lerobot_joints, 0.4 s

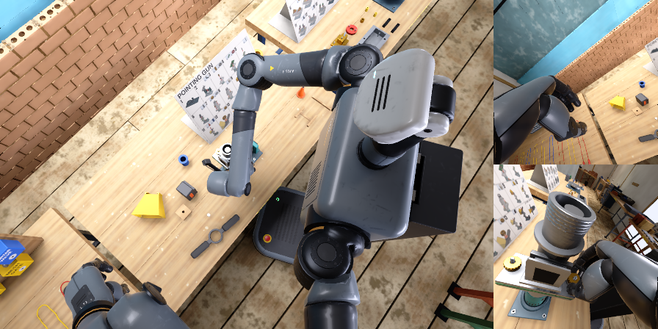R joints 63 19 -102 96 80 -96 -131, 346 -51 185, 13 -11 -98, -62 -78 0, 15, tips 16 31 123, 25 64 124, 6 61 124, -13 40 61. L joints 83 124 -66 128 115 -59 6, 471 369 659, 0 0 -100, -94 34 0, 32, tips 17 -23 124, 26 -71 125, 6 -71 124, -13 -40 66. Torso joints 879. Base. Camera 229 252 1302, 8 -28 -96, -96 -28 0
{"right_j1.pos": 63.0, "right_j2.pos": 18.6, "right_j3.pos": -102.2, "right_j4.pos": 95.8, "right_j5.pos": 80.0, "right_j6.pos": -96.4, "right_j7.pos": -131.4, "right_grip.pos": 16, "right_thumb_x.pos": 16.2, "right_thumb_y.pos": 30.6, "right_thumb_z.pos": 123.2, "right_index_x.pos": 25.1, "right_index_y.pos": 63.8, "right_index_z.pos": 123.8, "right_middle_x.pos": 5.6, "right_middle_y.pos": 60.9, "right_middle_z.pos": 123.6, "right_ring_x.pos": -13.2, "right_ring_y.pos": 40.4, "right_ring_z.pos": 61.4, "left_j1.pos": 83.2, "left_j2.pos": 123.9, "left_j3.pos": -65.9, "left_j4.pos": 127.6, "left_j5.pos": 114.8, "left_j6.pos": -58.7, "left_j7.pos": 6.1, "left_grip.pos": 33, "left_thumb_x.pos": 17.0, "left_thumb_y.pos": -23.0, "left_thumb_z.pos": 123.7, "left_index_x.pos": 25.7, "left_index_y.pos": -71.4, "left_index_z.pos": 125.0, "left_middle_x.pos": 5.6, "left_middle_y.pos": -70.7, "left_middle_z.pos": 124.4, "left_ring_x.pos": -13.1, "left_ring_y.pos": -40.2, "left_ring_z.pos": 66.4, "t1.pos": 879.4, "forward.pos": 0.0, "left.pos": 0.0, "turn_left.pos": 0.0}

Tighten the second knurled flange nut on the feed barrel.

{"right_j1.pos": 63.7, "right_j2.pos": 18.4, "right_j3.pos": -103.1, "right_j4.pos": 96.1, "right_j5.pos": 80.2, "right_j6.pos": -96.0, "right_j7.pos": -131.8, "right_grip.pos": 19, "right_thumb_x.pos": 16.4, "right_thumb_y.pos": 28.9, "right_thumb_z.pos": 123.3, "right_index_x.pos": 25.1, "right_index_y.pos": 65.8, "right_index_z.pos": 123.8, "right_middle_x.pos": 5.6, "right_middle_y.pos": 63.2, "right_middle_z.pos": 123.7, "right_ring_x.pos": -13.2, "right_ring_y.pos": 40.4, "right_ring_z.pos": 62.4, "left_j1.pos": 83.2, "left_j2.pos": 124.0, "left_j3.pos": -65.9, "left_j4.pos": 127.6, "left_j5.pos": 114.9, "left_j6.pos": -58.6, "left_j7.pos": 6.0, "left_grip.pos": 33, "left_thumb_x.pos": 17.0, "left_thumb_y.pos": -23.1, "left_thumb_z.pos": 123.7, "left_index_x.pos": 25.6, "left_index_y.pos": -71.9, "left_index_z.pos": 124.9, "left_middle_x.pos": 5.6, "left_middle_y.pos": -70.7, "left_middle_z.pos": 124.4, "left_ring_x.pos": -13.2, "left_ring_y.pos": -40.2, "left_ring_z.pos": 66.5, "t1.pos": 879.4, "forward.pos": -0.1, "left.pos": 0.0, "turn_left.pos": 0.0}
